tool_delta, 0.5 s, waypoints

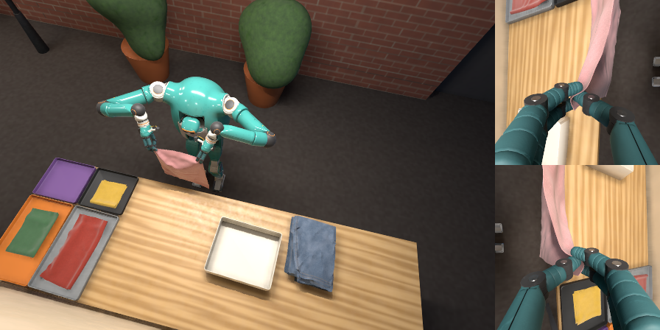R -465 1341 829, 23 83 -51, -20 -47 -86, 0, tips 0 -3 145, 12 0 146, -12 6 147. L -199 1343 765, -43 83 -35, 20 47 86, 0, tips 0 4 145, 12 -1 146, -12 -5 147. Base. Camera 2483, 5 87 48, 100 -5 0

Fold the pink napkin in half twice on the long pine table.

R499499502t500526483i500481489m500477487 L499502501t500475484i500519489m500521488 B500500500
